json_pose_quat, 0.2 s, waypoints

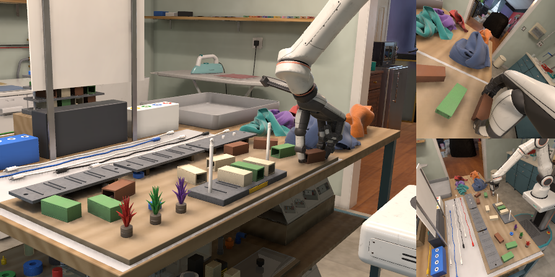R 489 -273 885, 1 0 -100, -24 -97 0, 67, tips 21 21 176, 33 110 178, 9 110 178, -14 57 91, -30 56 82. Base. Camera -74 975 1233, 59 -78 -23, -79 -61 3
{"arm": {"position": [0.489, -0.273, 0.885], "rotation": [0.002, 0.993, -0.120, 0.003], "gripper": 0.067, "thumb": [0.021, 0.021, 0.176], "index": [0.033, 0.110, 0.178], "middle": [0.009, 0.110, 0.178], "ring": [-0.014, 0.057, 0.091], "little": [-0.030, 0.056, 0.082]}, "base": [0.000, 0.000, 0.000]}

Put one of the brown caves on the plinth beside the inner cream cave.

{"arm": {"position": [0.490, -0.273, 0.891], "gripper": 0.051, "thumb": [0.022, 0.033, 0.176], "index": [0.033, 0.104, 0.177], "middle": [0.009, 0.103, 0.177], "ring": [-0.014, 0.057, 0.087], "little": [-0.029, 0.057, 0.078]}}
